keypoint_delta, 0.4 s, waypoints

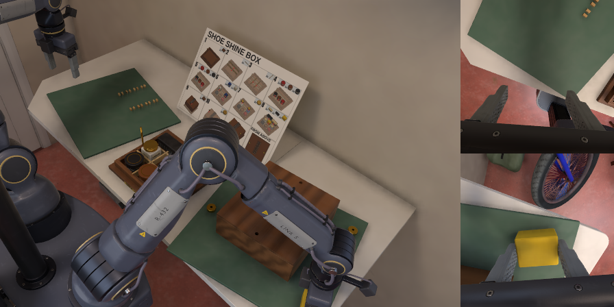R 238 882 406, 0 100 0, -31 0 -95, 55. L -464 705 1033, 0 100 0, 90 0 -45, 80. Base. Camera 1825, 4 71 70, 100 -5 0

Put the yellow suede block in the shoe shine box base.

R480407524493500490507500507 L500500500 B500500500
